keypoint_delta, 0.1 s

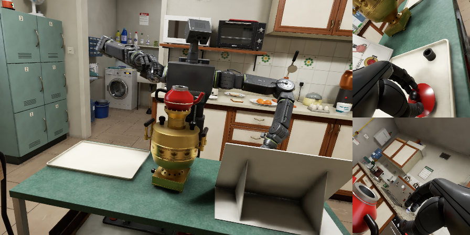R -76 88 828, 36 72 -59, 38 -69 -61, 22, tips 12 22 104, 20 57 105, 5 57 105, -8 34 55, -18 32 50. L 427 498 945, 0 100 0, 88 0 47, 23, tips 13 -22 104, 20 -57 105, 5 -57 105, -8 -34 56, -18 -33 50. Base. Camera 532, 2 29 96, 100 -8 0

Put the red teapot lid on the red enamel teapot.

R500500500499503503502497498i500500500m500500500r500500499l500500499 L500502500486500491514500506t500493500i500507499m500506499r500500500l500500500 B500500500
